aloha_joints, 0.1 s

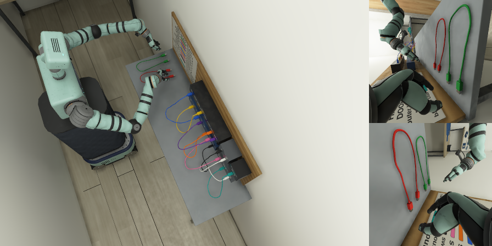R joints 49 28 -39 91 51 -61 -25, 607 -58 945, 69 -14 -71, 20 98 0, 16, tips 13 19 105, 13 59 106, 5 37 63. L joints 50 39 -27 69 106 -65 -87, 646 182 949, 69 -14 -71, 19 98 0, 17, tips 13 -19 104, 13 -59 105, 6 -37 62. Torso joints 283. Base. Camera 297 -947 2576, 16 31 -94, 91 -41 2
[0.873, 0.677, -0.480, 1.213, 1.855, -1.133, -1.521, 0.21, 0.013, -0.019, 0.104, 0.013, -0.059, 0.105, 0.006, -0.037, 0.062, 0.847, 0.496, -0.672, 1.590, 0.890, -1.056, -0.430, 0.20, 0.013, 0.019, 0.105, 0.013, 0.059, 0.106, 0.005, 0.037, 0.063, 0.283, 0.000, 0.000, 0.000]

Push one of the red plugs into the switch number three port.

[0.873, 0.677, -0.479, 1.214, 1.855, -1.133, -1.521, 0.21, 0.013, -0.019, 0.104, 0.012, -0.060, 0.106, 0.006, -0.037, 0.062, 0.869, 0.414, -0.718, 1.428, 0.846, -0.917, -0.527, 0.20, 0.013, 0.019, 0.105, 0.013, 0.059, 0.105, 0.005, 0.036, 0.063, 0.283, 0.000, 0.000, 0.000]
